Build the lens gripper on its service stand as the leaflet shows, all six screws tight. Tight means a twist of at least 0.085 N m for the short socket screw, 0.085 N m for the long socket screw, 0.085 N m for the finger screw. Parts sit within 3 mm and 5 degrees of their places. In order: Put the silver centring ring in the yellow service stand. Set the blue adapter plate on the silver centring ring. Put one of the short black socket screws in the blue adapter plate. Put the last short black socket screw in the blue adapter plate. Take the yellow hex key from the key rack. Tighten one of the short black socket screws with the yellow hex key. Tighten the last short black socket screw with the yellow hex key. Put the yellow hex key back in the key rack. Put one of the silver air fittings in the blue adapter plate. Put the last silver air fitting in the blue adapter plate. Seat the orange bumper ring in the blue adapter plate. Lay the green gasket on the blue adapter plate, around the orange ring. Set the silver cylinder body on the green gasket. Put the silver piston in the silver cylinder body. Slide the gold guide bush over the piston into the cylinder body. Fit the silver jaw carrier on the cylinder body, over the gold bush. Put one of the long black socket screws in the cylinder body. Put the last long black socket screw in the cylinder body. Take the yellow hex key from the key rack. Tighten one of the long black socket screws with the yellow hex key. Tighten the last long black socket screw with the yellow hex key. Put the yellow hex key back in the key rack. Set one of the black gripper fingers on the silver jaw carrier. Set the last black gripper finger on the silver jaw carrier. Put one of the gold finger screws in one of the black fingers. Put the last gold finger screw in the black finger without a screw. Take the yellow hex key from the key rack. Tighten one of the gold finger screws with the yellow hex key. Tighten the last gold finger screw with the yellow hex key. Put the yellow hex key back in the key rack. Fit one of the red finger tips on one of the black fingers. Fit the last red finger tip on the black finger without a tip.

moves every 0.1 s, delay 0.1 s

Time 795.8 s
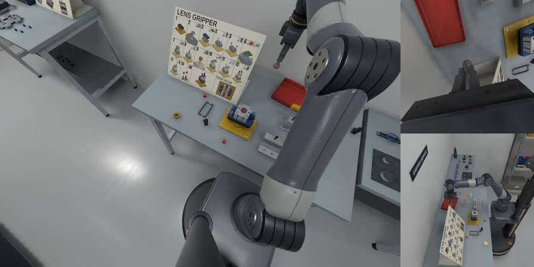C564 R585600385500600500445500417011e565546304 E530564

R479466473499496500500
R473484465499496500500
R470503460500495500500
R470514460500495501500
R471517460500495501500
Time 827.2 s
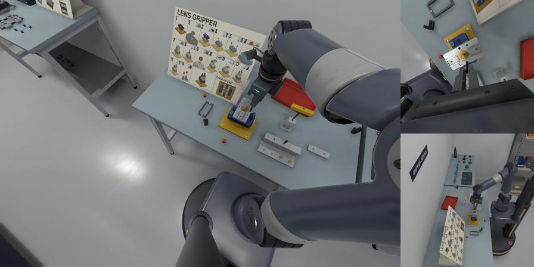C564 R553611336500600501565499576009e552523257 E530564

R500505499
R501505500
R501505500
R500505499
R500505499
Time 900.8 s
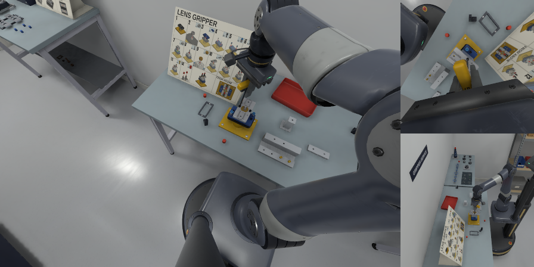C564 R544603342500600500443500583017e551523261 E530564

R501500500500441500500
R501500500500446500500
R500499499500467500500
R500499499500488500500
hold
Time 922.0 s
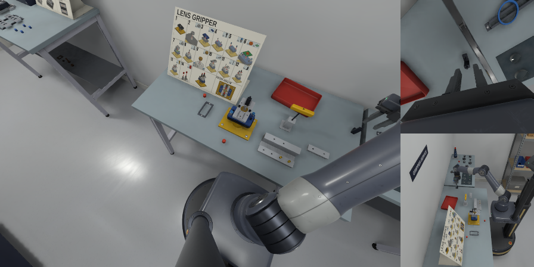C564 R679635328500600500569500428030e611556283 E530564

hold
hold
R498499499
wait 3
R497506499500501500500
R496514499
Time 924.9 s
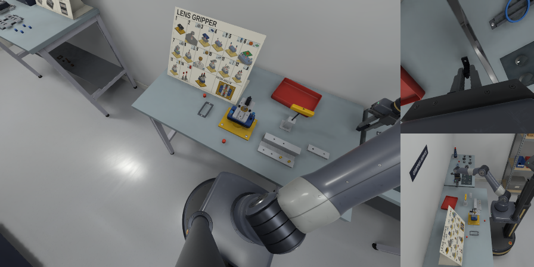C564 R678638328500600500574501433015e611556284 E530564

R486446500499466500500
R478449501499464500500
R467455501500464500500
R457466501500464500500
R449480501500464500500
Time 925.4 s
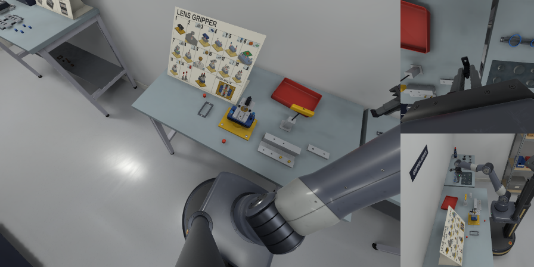C564 R666611328500600500600500492015e600545279 E530564

R445490502500464501500
R445495502500465501500
R444498502500465500500
R443498502500465500500
R443498502500464501500
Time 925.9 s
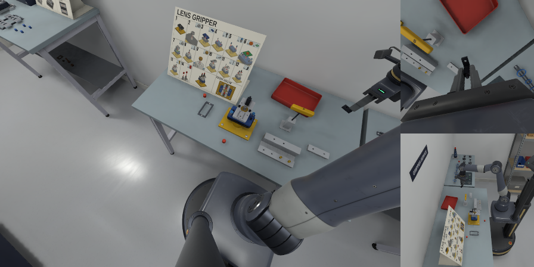C564 R636608330501600500582499557015e580531272 E530564

R444498502500464501500
R444498502500465500500
R443498502500465500500
R444498502500464501500
R444498502500464501500
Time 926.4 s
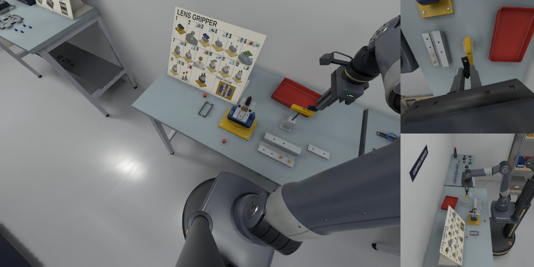C564 R605607331501600500528500596015e564525263 E530564

R443498503500464500500
R444498503500465500500
R444498502500465501500
R444498503499465501500
R444499503500465501500
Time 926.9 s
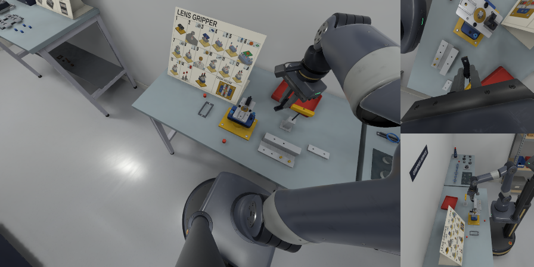C564 R574606333501600500462500592015e555523255 E530564

R444501503500464501500
R448506502500466501500
R454514502500470501500
R469516502500480501500
R486514501500491501500
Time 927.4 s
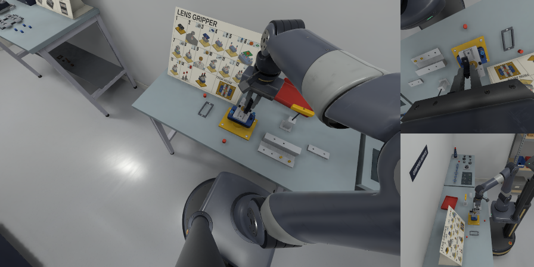C564 R547610334501600500415500553015e552522255 E530564

R498510500
R501506500
R501503500
hold
hold
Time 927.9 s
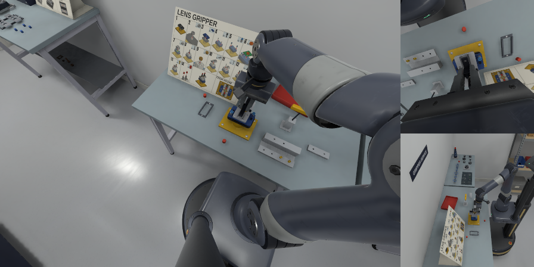C564 R545615334500600500413500550015e551523257 E530564

hold
hold
hold
R502500500
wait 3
R500501499
R500503498
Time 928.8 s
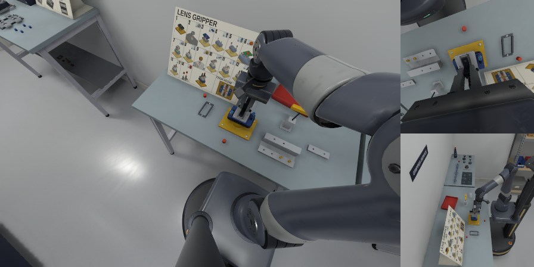C564 R545615334500600500413500550015e551523257 E530564

R500505498
R501505499
R501504499
R500503499
R500501499
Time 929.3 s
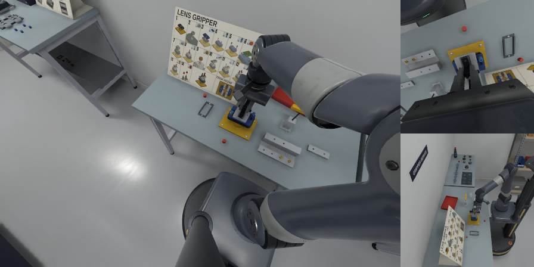C564 R545617334500600500413500550015e551523258 E530564

hold
hold
R501500499500501501510
R500500499500501501509
R500500499500500500500
hold
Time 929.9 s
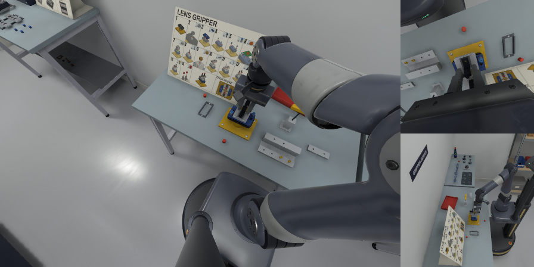C564 R545618334499600500414499550024e551523258 E530564

R501497500
R501491500
R501484500
R501479499
R504476496500506500500
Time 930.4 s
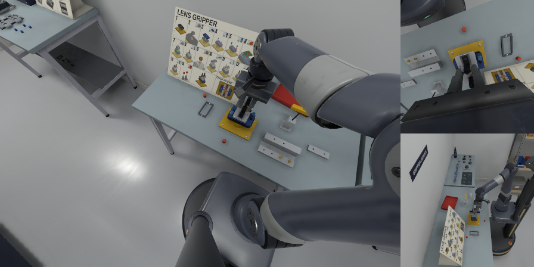C564 R545613334499600500413499550024e551523257 E530564

R511473491500518500500
R518479484500527500500
R525496477500532500500
R529512474500533500500
R529520475500532500500
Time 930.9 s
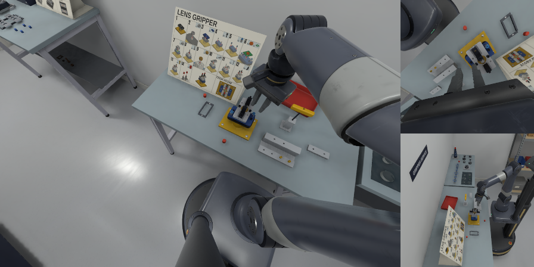C564 R554605326499600501442499582024e552522247 E530564

R528523475499532500500
R527524476499533500500
R526524476500533500500
R526524476500533499500
R527524476500532499500
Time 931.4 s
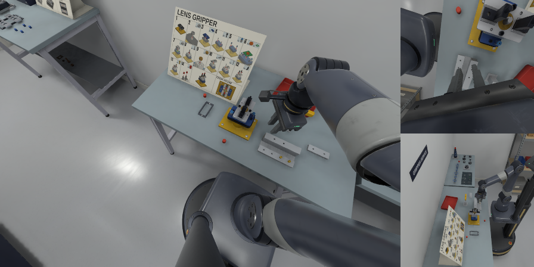C564 R569618313499600501501499600024e551522240 E530564

R527524476500532500500
R526525477500533500500
R525526478499532500500
R523528479499530500500
R519530483500527499500
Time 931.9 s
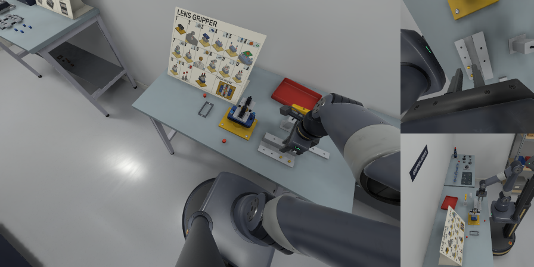C564 R583632301499600501559500581024e551522242 E530564

R513527488500521499500
R506517495
R501508499
R500503500500500500500
hold
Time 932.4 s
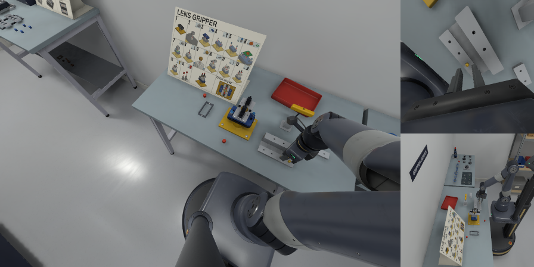C564 R587643297499600501577500564024e556522249 E530564

hold
R500508501
R500516501
R500517500
R500512500
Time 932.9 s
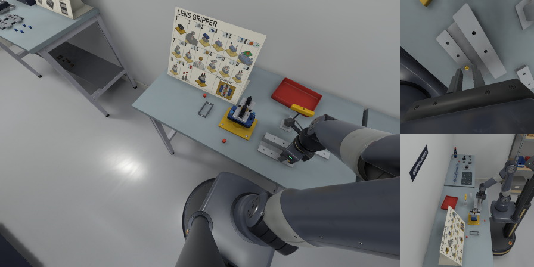C564 R587647297499600501577500564024e558522253 E530564

R500506500
hold
hold
hold
R501500499500500500493
hold
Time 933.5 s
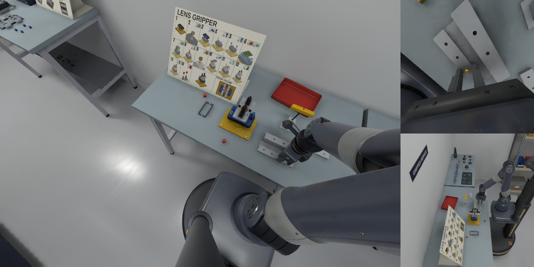C564 R587650297499600501577500564024e560523256 E530564

hold
R500500500500500500493
hold
R500499500500500500497
hold
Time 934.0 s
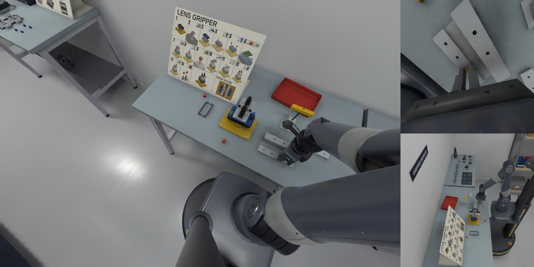C564 R587650297499600501577500564009e560523256 E530564

R500500500500500500497
R500495500
R500485499500500500497
R496474503500506500500
R487465510500516500500
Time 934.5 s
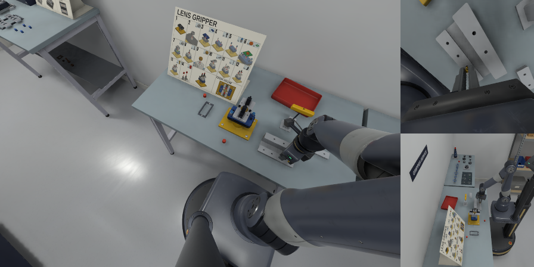C564 R587645297499600501578500563009e558522253 E530564

R477463517500524500500
R469465523500528500500
R466469526500529501500
R463472528500529501500
R463474528500528501500
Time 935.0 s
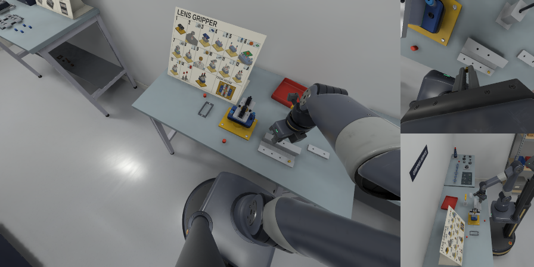C564 R572626308500600501598499521009e551522241 E530564

R462474529500529501500
R462475529500529501500
R461476529500529501500
R463482528500527501500
R466492526501524501500
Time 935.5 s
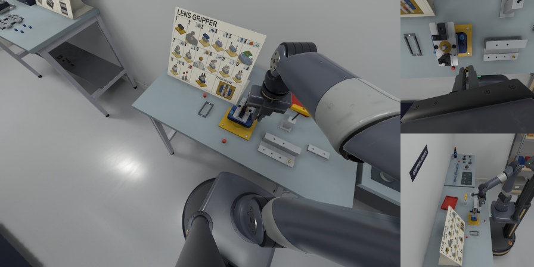C564 R551613324501600500595499468009e552522245 E530564

R476502518501516501500
R489508509500507501500
R498509502500502501500
R500507500
hold
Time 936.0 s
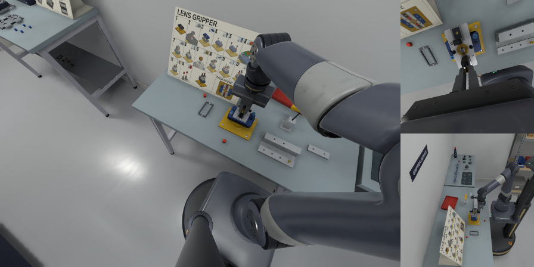C564 R543614330500600500586500449009e551522253 E530564

hold
R501500499
hold
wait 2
R500501500
R500503499
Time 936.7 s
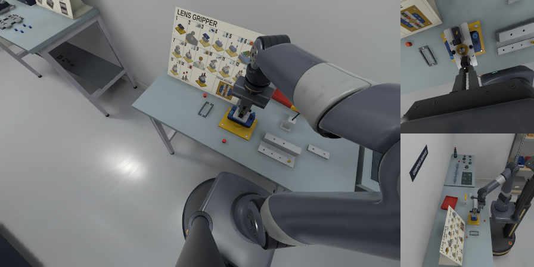C564 R543615330500600500586500450009e551522254 E530564

R500505499
R500505499
R501505498
R501505498
R501506499
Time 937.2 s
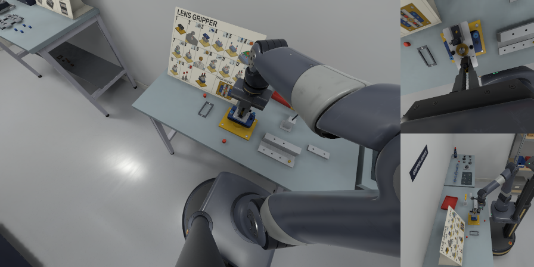C564 R543617330500600500586500450009e551522254 E530564

R500506500
R500505500
hold
R501500499
R501499499500500500504
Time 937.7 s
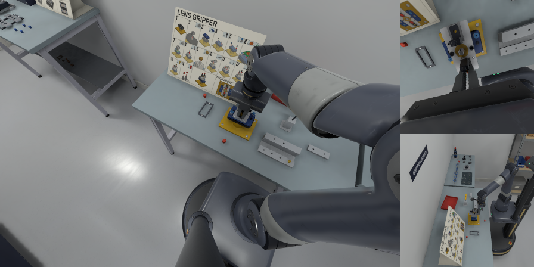C564 R543620330500600500586500450009e551523256 E530564

hold
hold
hold
R500500499500500500515
hold
hold
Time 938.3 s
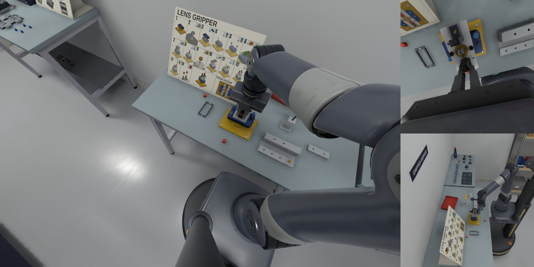C564 R543620330500600500586500450017e551523256 E530564

hold
R501495500
R501488500
R501479499
R500473499
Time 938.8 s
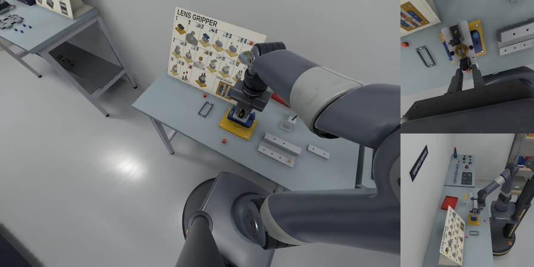C564 R543618330500600500586500450024e551522255 E530564

R505466496500499500500
R513461491500496500500
R524471483500494500500
R535496475500493500500
R541517471500493500500
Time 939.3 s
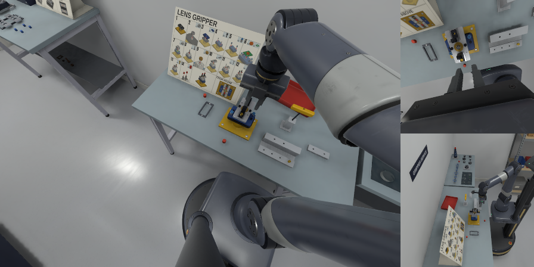C564 R548601326500600501589500454024e552522244 E530564

R541527471500493499500
R540531472499493499500
R539532473499493499500
R539532473500493499500
R539533473500493499500
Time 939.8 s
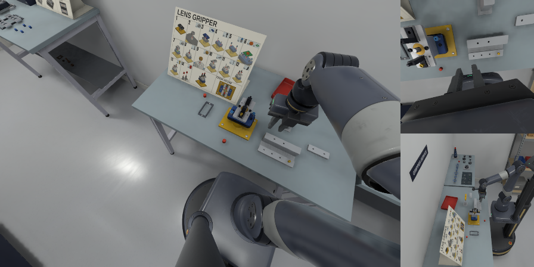C564 R570615311500600500594500467024e550522237 E530564

R539534473500493500500
R538534473499493500500
R535536475499494499500
R528538480500495499500
R519532487500496499500
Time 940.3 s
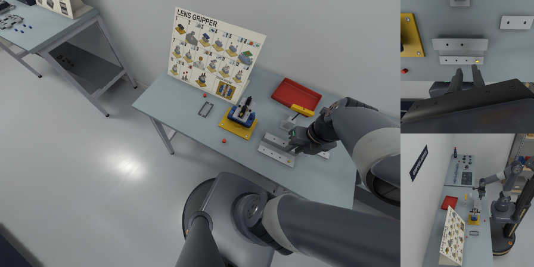C564 R590633297499600500598501479024e552522244 E530564

R509520494
R502509498
hold
hold
hold
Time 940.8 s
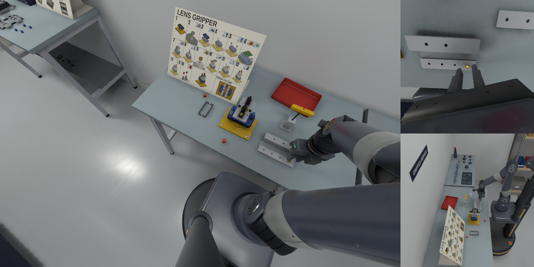C564 R594643294500600500598500482024e557522250 E530564

R500509500
R500517500
R500517499
R500512499
R500507500
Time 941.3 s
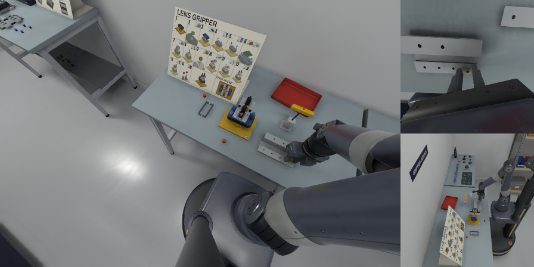C564 R594649294500600500598500482024e561523255 E530564

R500502500
hold
hold
R500500499500500500493
hold
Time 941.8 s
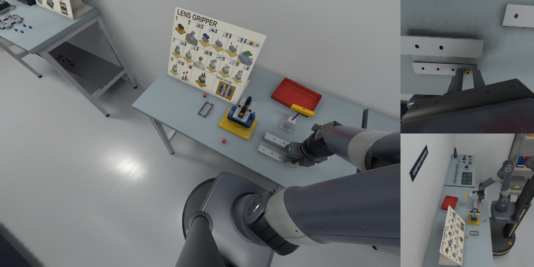C564 R594650294500600500598500482024e562523256 E530564

R501499500500500500493
R501499500500500500493
R500500500
R500500500500500500497
hold
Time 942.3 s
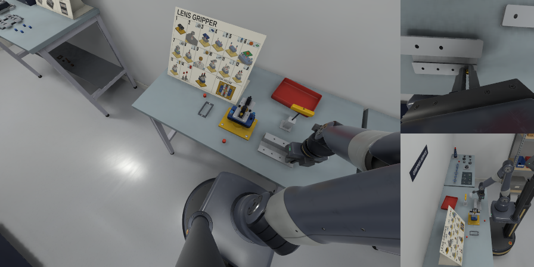C564 R594650294500600500598500482009e562523256 E530564

R500500500500500500497
R500498499500500500497
R500490499
R499481501
R494471509500502500500
R488464518500504500500
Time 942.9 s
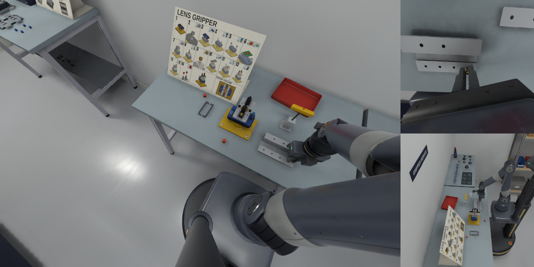C564 R594645294500600500598500482009e559523252 E530564

R481465526500506500500
R477469531500506500500
R475473534500506501500
R474475535500506501500
R474476535501506501500
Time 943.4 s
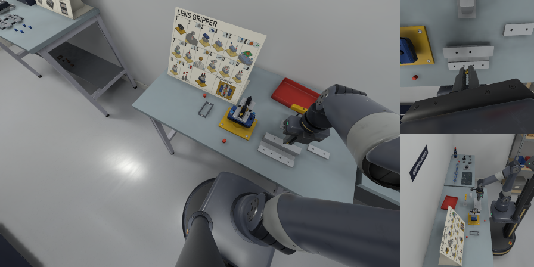C564 R584628308501600500596499472009e553522246 E530564

R474476535501506501500
R474476535500506500500
R474476536500506500500
R474476536500506501500
R474477535501506501500
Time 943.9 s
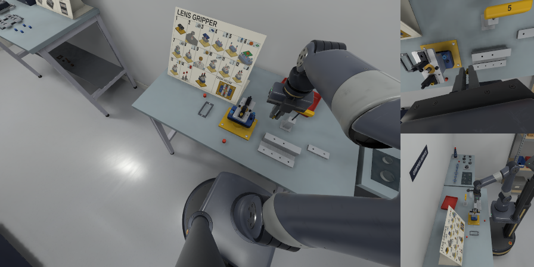C564 R569614327501600500592499461009e554522252 E530564

R473481536501506501500
R473489536500506501500
R478507529500505500500
R486522519501504500500
R493522509
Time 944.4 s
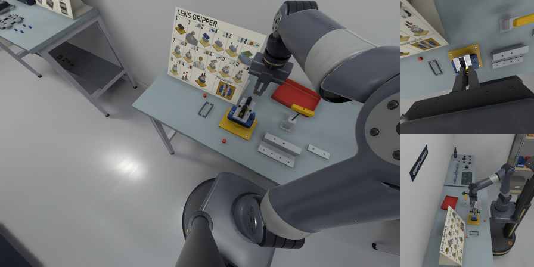C564 R555608346501600500587499452009e553524266 E530564

R499514502
R501508499
R501504498
hold
R501500499
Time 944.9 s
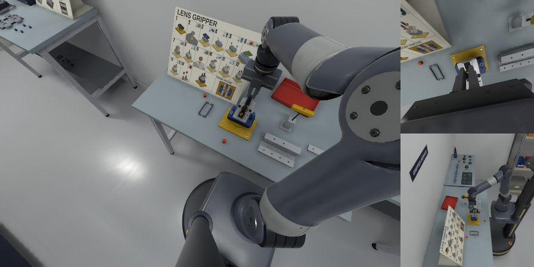C564 R554615348500600500587500450009e552526270 E530564

hold
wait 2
R500501499
R500503499
R500504499
R500505499
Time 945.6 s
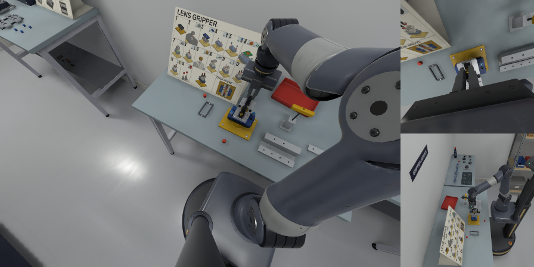C564 R554616348500600501587500450009e552526270 E530564

R500505499
R501505499
R501505499
R501506499
R500504499
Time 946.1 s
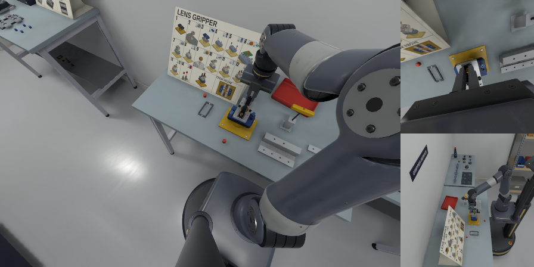C564 R554619348500600501587500450009e552526271 E530564

hold
hold
R501500499500500500523
hold
R500499499
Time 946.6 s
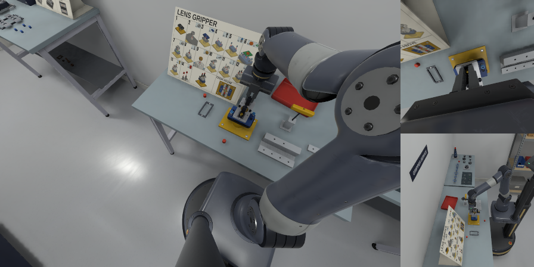C564 R554620348501600501587500450013e552526272 E530564

hold
hold
hold
R501498500
R501491500
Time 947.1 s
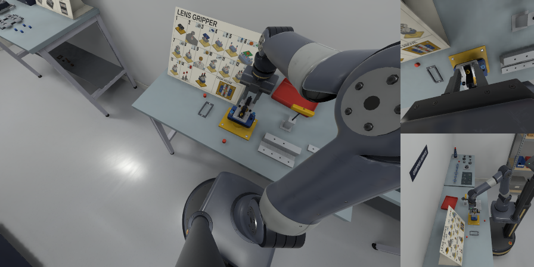C564 R553620348501600501587500450032e552526272 E530564

R501482499
R500474499
R502469499500497500500
R511465497500485500500
R521465494499472500500
